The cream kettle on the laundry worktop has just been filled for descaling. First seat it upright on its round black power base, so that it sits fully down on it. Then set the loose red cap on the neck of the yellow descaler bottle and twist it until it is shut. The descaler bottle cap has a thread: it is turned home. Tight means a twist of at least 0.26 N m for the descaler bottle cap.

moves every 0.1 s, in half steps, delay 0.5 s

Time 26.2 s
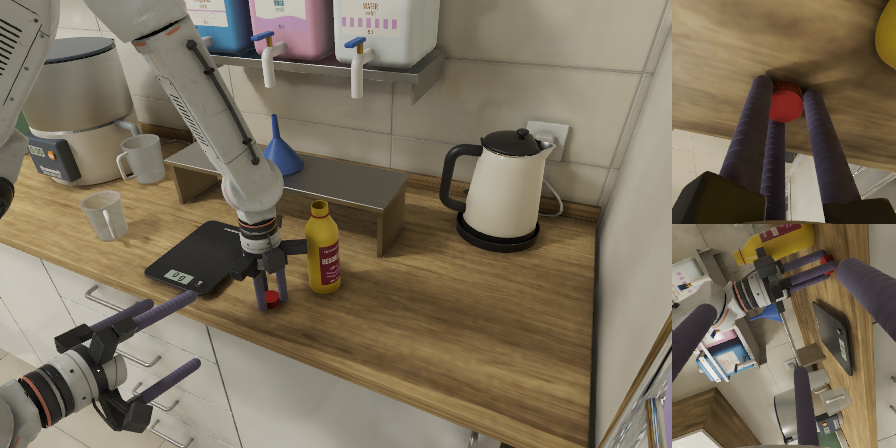C534 R437616364555521581532585457116e385594216 L459650407499600500600501507034e426496386

hold
L496496499
hold
L496498499
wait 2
L498464498500496498500
L500426500500488498500
L500396500500470500500
L504378501500454502500
L508372503500446502500
R503500506 L513372504500444502500
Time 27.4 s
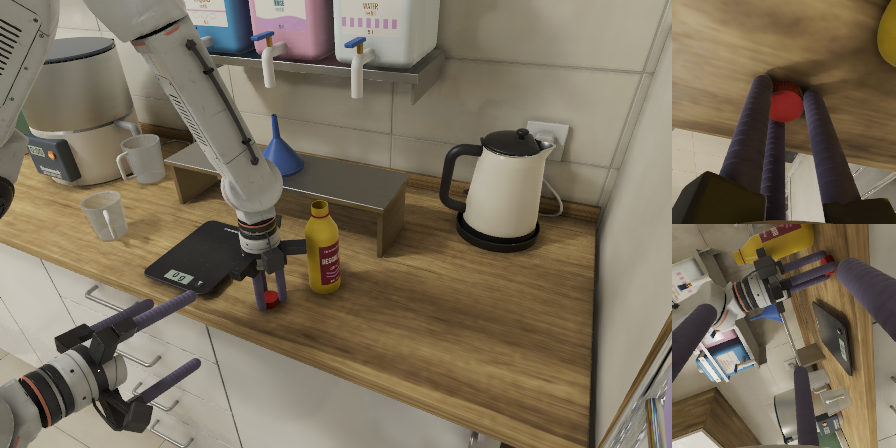C534 R437616364555521581532585457116e385594216 L459650406499600500600501507034e426496386

R525508537 L519376510500444502500
R550518572500502500497 L532384516500444502500
R560522587500504500500e542524591 L565420532498444502500
R562522587500504500495e537524594 L593460544498446500500
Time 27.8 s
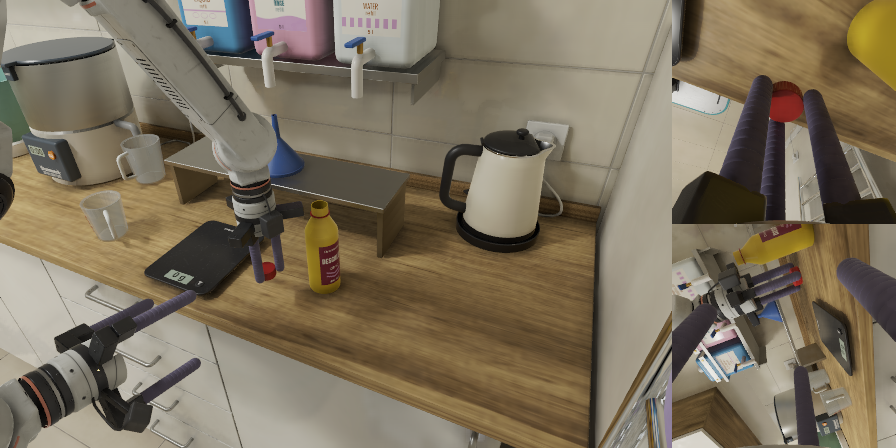C534 R437616364555521581532585457116e385594216 L460629407501600500596499529034e411486374

R564522586500504500500e533518595 L591494545500454500500
R557518579500504500500e526514589 L571508533500464500500
R528508545e513508555 L537504517500480498500
R504498512e502504518
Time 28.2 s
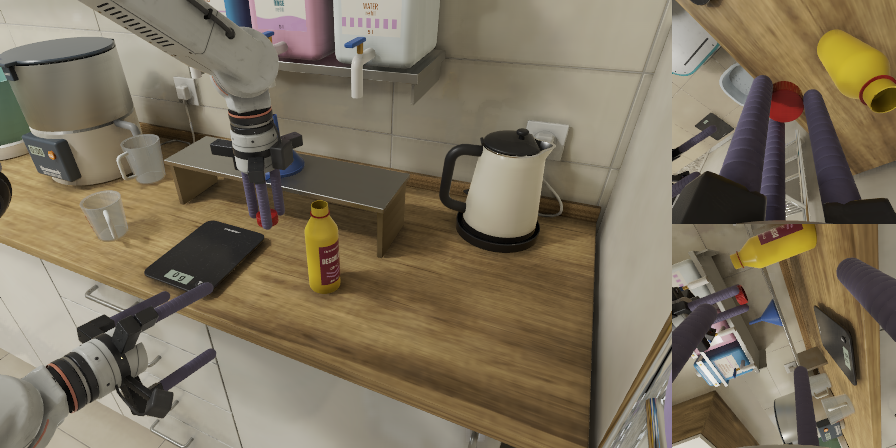C534 R443618372555520581531585457116e390596225 L465602409500600501575499566034e400483358

Re500500502
hold
L500504500
L502518502
